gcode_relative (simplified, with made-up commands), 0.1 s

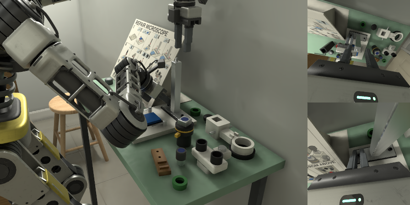R 481 -47 45, 72 4 -69, 7 -100 2, 9. L 506 -91 251, 0 0 -100, 8 -100 0, 40. Base. Camera 78 -847 484, 36 82 -44, 92 -40 -1

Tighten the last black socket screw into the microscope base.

T1 G91 G1 X-1.5 Y-0.1 Z0.3 A0.0 B0.0 C0.0 S7.8
